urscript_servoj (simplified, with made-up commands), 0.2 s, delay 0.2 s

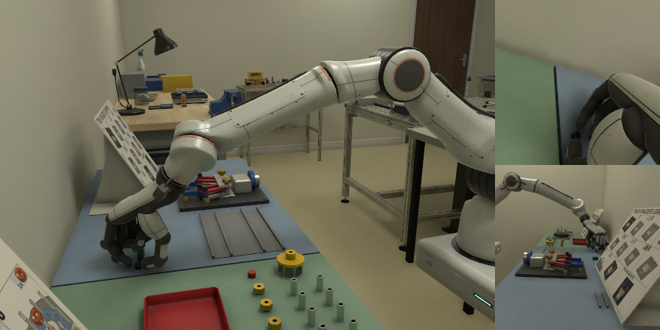R joints 7 44 69 -37 43 34, 847 -133 823, 1 2 -100, 83 -56 0, 10, tips 25 44 154, 25 89 157, 9 62 106, -14 57 93, -30 55 84. Torso joints 387. Base. Camera 853 691 1264, -28 -92 -28, -96 29 -2
servoj([0.1199, 0.7611, 1.2015, -0.6521, 0.7422, 0.5903])
rq_move(236)
set_thumb([0.025, 0.044, 0.154])
set_index([0.025, 0.089, 0.157])
set_middle([0.009, 0.062, 0.106])
set_ring([-0.014, 0.057, 0.093])
set_little([-0.030, 0.055, 0.084])
set_torso([0.387])
set_base([0.000, 0.000, 0.0000])

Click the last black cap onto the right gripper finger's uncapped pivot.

servoj([0.1200, 0.7670, 1.2069, -0.6575, 0.7265, 0.6076])
rq_move(241)
set_thumb([0.025, 0.048, 0.154])
set_index([0.025, 0.087, 0.156])
set_middle([0.009, 0.062, 0.105])
set_ring([-0.014, 0.058, 0.093])
